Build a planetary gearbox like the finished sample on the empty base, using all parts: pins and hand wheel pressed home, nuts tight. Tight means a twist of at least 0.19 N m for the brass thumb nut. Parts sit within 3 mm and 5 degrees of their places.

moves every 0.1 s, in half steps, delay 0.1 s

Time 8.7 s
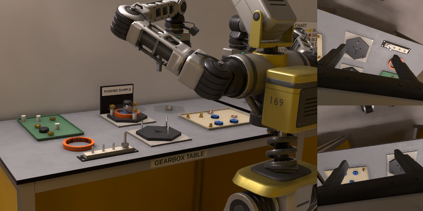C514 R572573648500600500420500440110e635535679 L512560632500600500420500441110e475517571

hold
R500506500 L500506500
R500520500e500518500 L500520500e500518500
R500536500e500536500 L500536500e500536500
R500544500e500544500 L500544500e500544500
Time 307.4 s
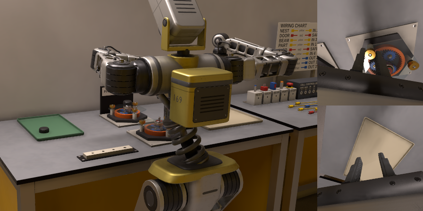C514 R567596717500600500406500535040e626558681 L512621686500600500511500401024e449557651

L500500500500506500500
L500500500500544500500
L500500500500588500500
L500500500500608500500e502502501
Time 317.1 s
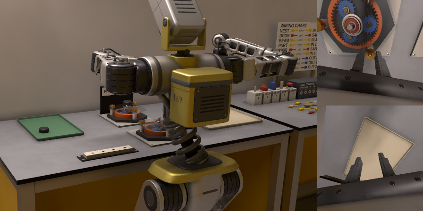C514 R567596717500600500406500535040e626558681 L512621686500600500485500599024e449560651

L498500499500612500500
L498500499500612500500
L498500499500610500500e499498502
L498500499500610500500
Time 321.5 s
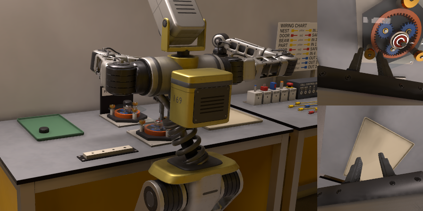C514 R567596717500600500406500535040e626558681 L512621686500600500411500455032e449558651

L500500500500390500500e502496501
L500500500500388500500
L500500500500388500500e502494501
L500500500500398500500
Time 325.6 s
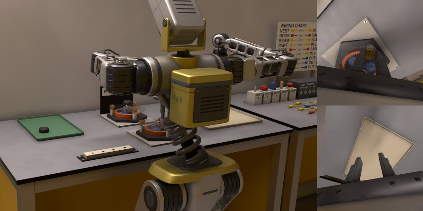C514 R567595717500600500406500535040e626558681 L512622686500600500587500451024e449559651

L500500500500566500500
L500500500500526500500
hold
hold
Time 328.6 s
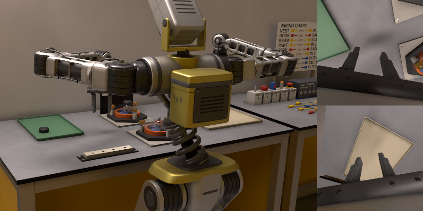C514 R567595717500600500406500535040e626558681 L440615676500600500600500503050e404556612

L399512489500462500500
L399514489500462500500
L400514487500464500500
L400516487499464502500e491502473
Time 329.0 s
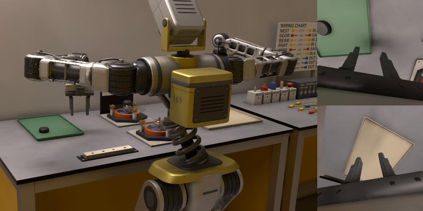C514 R567596717500600500406500535040e626558681 L421617674501600500596500528050e400558605

L399518489499464502500e492502476
L404522489502464501500e494508483
L416526489502468501500
L433530491499474502500
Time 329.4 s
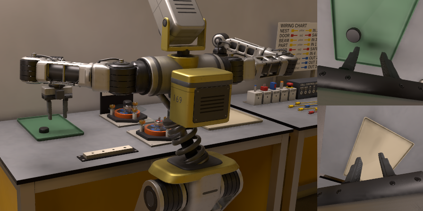C514 R567596717500600500406500535040e626558681 L397622671501600500583499555050e399560599

L456528496499480502500
L477526498500486500500
L492516499
hold
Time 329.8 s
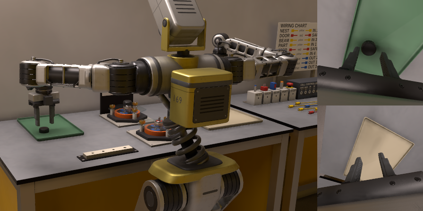C514 R567596717500600500406500535040e626558681 L388628670501600499575500566050e399563599

hold
hold
hold
L500504500
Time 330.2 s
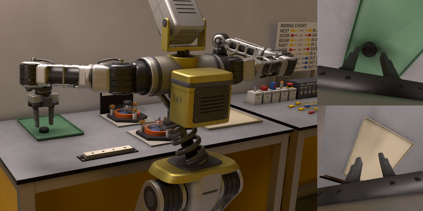C514 R567596717500600500406500535040e626558681 L388628670500600500575500566050e399563599

L499510497501498503500
L499518497
L501520498
L500520500
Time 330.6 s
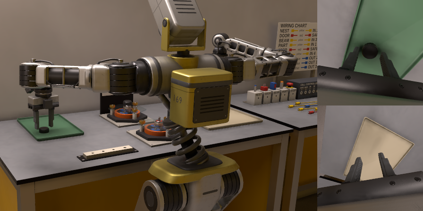C514 R567596717500600500406500535040e626558681 L388631669499600500575500567050e399564599

L500516500
L500510500
hold
hold
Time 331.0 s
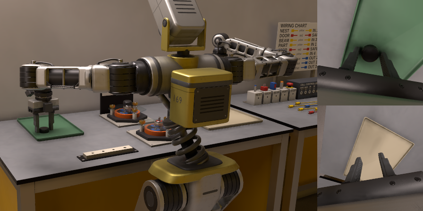C514 R567596717500600500406500535040e626558681 L388634669499600500575500567050e399565599

L500500500500500500460
L500500500500500500460
L500500500500500500460
L500500500500500500490
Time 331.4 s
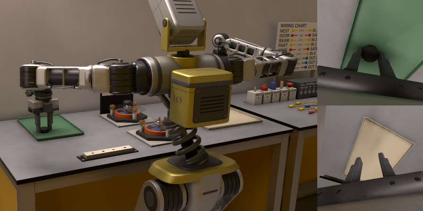C514 R567596717500600500406500535040e626558681 L388634669499600500575500567039e399565599

L500500500500500500490
L500500500500500500490
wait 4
L500484500
L504468501
L523454500
L548452499e497474492
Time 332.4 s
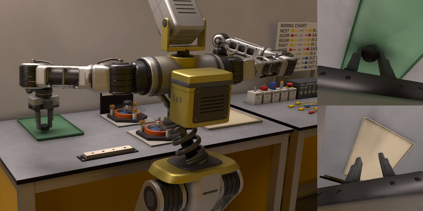C514 R567596717500600500406500535040e626558681 L390628670499600500575500566039e398563598

L574458498e498476495
L592466499e501484503
L601474500e503488510
L603480501e505490519
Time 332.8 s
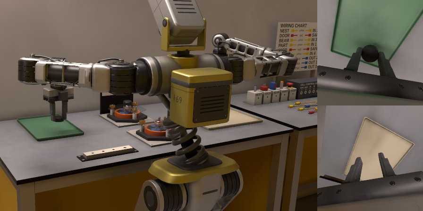C514 R567596717500600500406500535040e626558681 L409620670499600500575501567039e398558598

L603482501e507492522
L603484501e509494531
Re501498498 L603484499e514492537
L605484500e515490540
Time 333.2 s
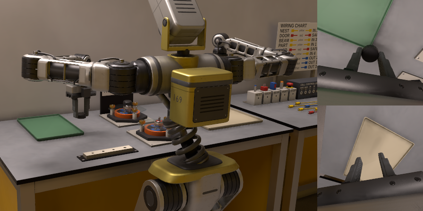C514 R567595717500600500406500535040e626558681 L428617670499600500575501567039e400557603

L605486500e519492546
L603482501e525488552
L603484501
L603484501
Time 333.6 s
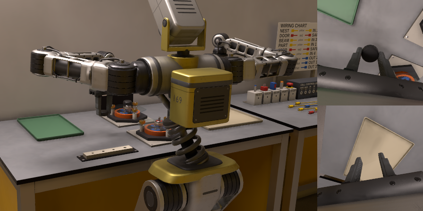C514 R567596717500600500406500535040e626558681 L451613670499600500575501567039e404555613

L603484499
L603484499
L603484499
L603486501e562486562
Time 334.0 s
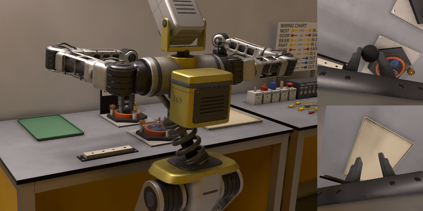C514 R567595717500600500406500535040e626558681 L476609670499600500575501567039e416553630

L603490501e567488560
L599494499e569490554
L588500500e563494543
L571508499501502498500
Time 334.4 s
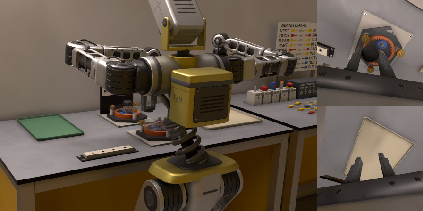C514 R567596717500600500406500535040e626558681 L497608670499600500575501567039e431550642

L547516501
L525520501
L509516499
L503510499
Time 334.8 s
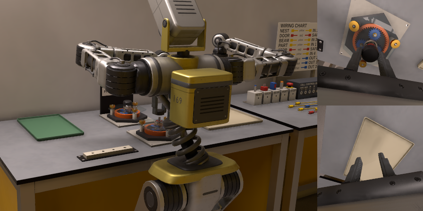C514 R567595717500600500406500535040e626558681 L504611670500600500575500566039e436552645

hold
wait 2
L499502502
L499506504
L499508504
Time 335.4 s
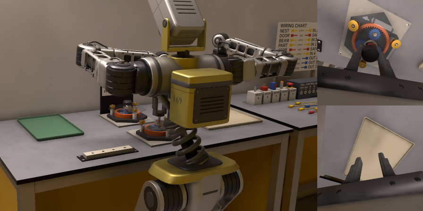C514 R567596717500600500406500535040e626558681 L504612670500600500575500566039e436553646

L501506503
L502506501
L500506500500496500500
L498508499500484500500
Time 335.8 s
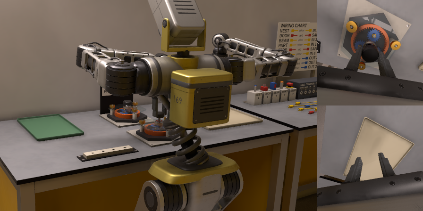C514 R567596717500600500406500535040e626558681 L504614671500600500575500566039e436554646

L498508499500476500500
L500504500500496500500
L500500500500518500500
L500500500500518500500
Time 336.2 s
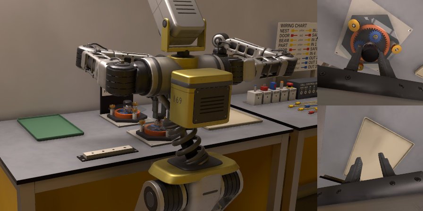C514 R567596717500600500406500535040e626558681 L504615671500600500571500571039e436554646

L500500500500508500500
hold
hold
L500506500
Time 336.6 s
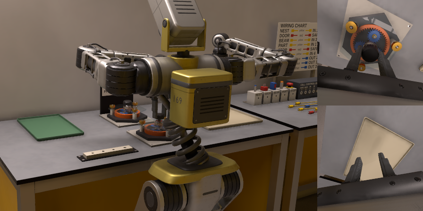C514 R567596717500600500406500535040e626558681 L504615671500600500575500566039e436555646

L500514500
L500518500
L500518500
L500522500
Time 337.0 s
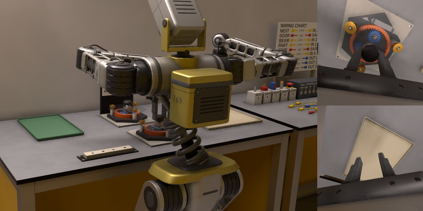C514 R567595717500600500406500535040e626558681 L504617671500600500575500566039e436556646

L500526500
L500524500
hold
hold
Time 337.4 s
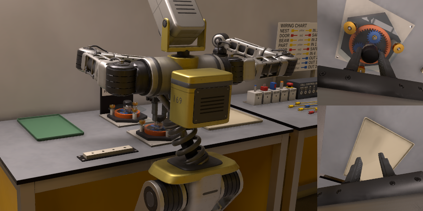C514 R567596717500600500406500535040e626558681 L504618671500600501575500566039e436556646

L500508500
L500500500
L500490500
L500482500
L500484500
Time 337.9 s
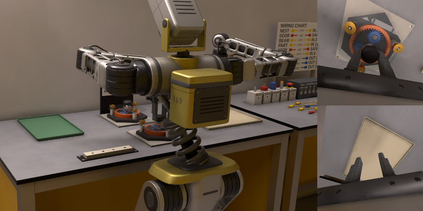C514 R567596717500600500406500535040e626558681 L504616671500600500575500566039e436556646

hold
hold
L500498500500486500500
L500502500500470500500e502492501
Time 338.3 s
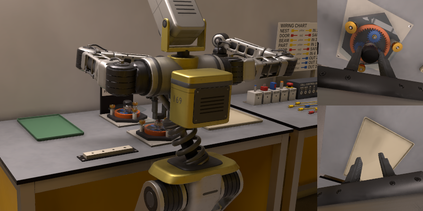C514 R567595717500600500406500535040e626558681 L504616671500600500574500567039e436555646

L500506500500464500500
L500508500500466500500
L500508500500480500500
L500506500
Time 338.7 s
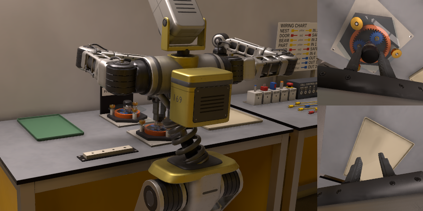C514 R567596717500600500406500535040e626558681 L504617671500600500555500583039e436555646

L500504500500510500500
L500504500500522500500
hold
L500502500500506500500
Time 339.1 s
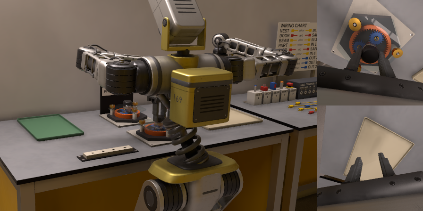C514 R567595717500600500406500535040e626558681 L504618671500600500563500578039e436555646

hold
hold
L500502500500500500511
hold
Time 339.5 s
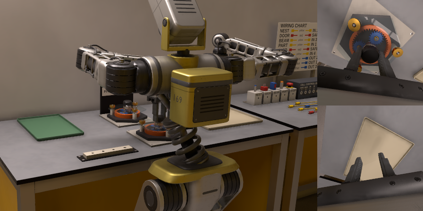C514 R567596717500600500406500535040e626558681 L504618671500600500563500578047e436556646

hold
hold
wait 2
L500486500
L500470500
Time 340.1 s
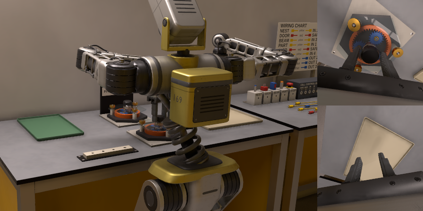C514 R567596717500600500406500535040e626558681 L504617671500600500563500577050e436555646

L496454499
L493444495500500500530
L480436486
L466432478
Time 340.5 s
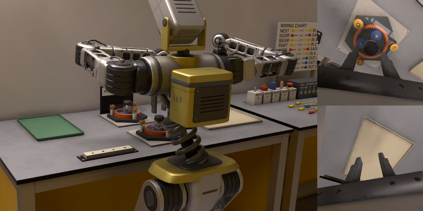C514 R567596717500600500406500535040e626558681 L502606669500600500563500577080e434549644

L453428471
L448430467e456460459
L453442471
L464456477
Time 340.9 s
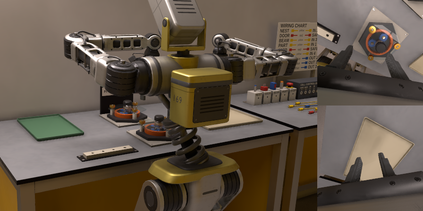C514 R567596717500600500406500535040e626558681 L491591663500600501563499578080e425542636

L481474488
hold
L500500500
hold
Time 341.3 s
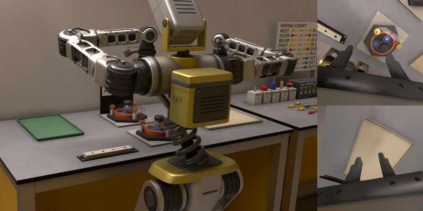C514 R567596717500600500406500535040e626558681 L489588661500600500563500577080e423541634

hold
hold
hold
hold
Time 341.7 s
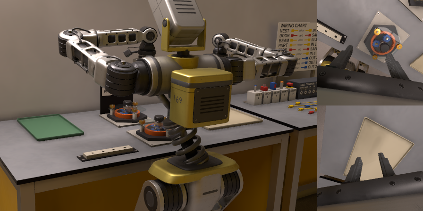C514 R567596717500600500406500535040e626558681 L489588661500600500563500577080e423541634

hold
hold
hold
hold
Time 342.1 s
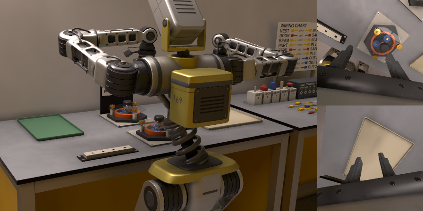C514 R567596717500600500406500535040e626558681 L489588661500600500563500578080e423541634

done
